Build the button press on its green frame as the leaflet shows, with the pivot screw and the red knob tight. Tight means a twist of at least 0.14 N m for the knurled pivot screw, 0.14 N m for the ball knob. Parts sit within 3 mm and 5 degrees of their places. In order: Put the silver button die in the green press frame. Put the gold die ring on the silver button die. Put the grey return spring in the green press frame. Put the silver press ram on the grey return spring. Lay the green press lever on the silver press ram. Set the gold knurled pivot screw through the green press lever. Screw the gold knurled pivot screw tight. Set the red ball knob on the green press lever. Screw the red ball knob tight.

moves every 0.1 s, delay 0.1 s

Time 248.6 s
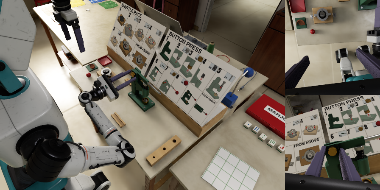C549 R485660425578499562558536427036e476680327 L416625440500600500567500426128e341566441

R501500500476500482500
R500499500476500482500
R500500500476500482500
R500500500476500482500
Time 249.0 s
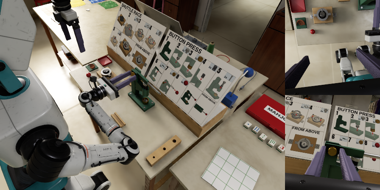C549 R485660425578499563562490422036e480676329 L416625440500600500567500426128e341566441

R500501500476500482500
R500500500477500481500
R500500500477501481500
R501500500476501482500
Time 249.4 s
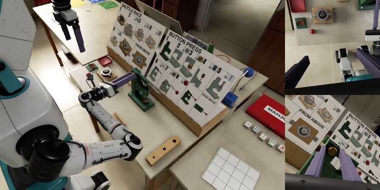C549 R485660425578499563553446434036e484671330 L416625440500600500567500426128e341566441

R500500500476500482500
R500500500476500481500
R500500500476500482500
R500500500476500482500
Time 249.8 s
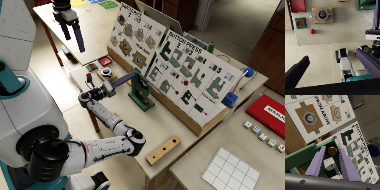C549 R485660425578500562532414460036e487666333 L416625440500600500567500426128e341566441

R500500500476500482500
R500500501476501482500
R500500501477500482500
R500500500485500488500
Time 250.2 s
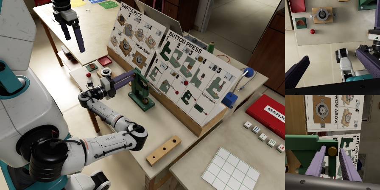C549 R485660425578501562505400494036e489660336 L416625440500600500567500426128e341566441

hold
hold
hold
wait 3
R499500501500500500496
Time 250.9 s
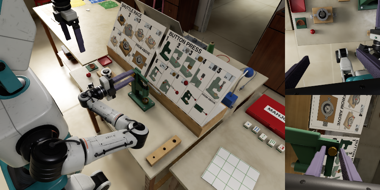C549 R485660425578500562498400503036e490658337 L416625440500600500567500426128e341566441

hold
R500501500
hold
R501500499
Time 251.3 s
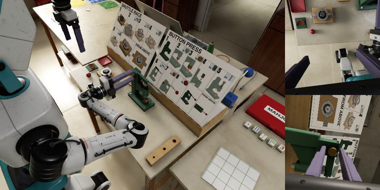C549 R485660425578501562498400503032e490658337 L416625440500600500567500426128e341566441

R501500499500500500496
R500500500
R500500500500500500496
hold
